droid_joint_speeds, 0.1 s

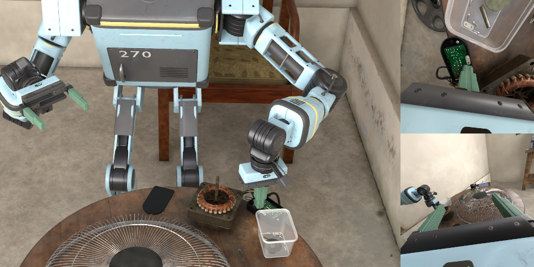R joints 45 24 6 139 -119 60 -9, 508 -191 268, 75 66 -7, 66 -75 -4, 110. L joints 94 47 -61 94 -110 96 58, 555 295 38, 1 0 -100, 29 -96 1, 0. Torso joints 280. Camera 1764 114 1135, -81 2 -59, 0 100 3

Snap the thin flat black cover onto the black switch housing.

[0.00, 0.00, 0.00, 0.00, 0.00, 0.00, 0.00, 0.00, -0.01, 0.00, -0.01, -0.01, -0.01, -0.02, -0.01, 1.00, 0.000]
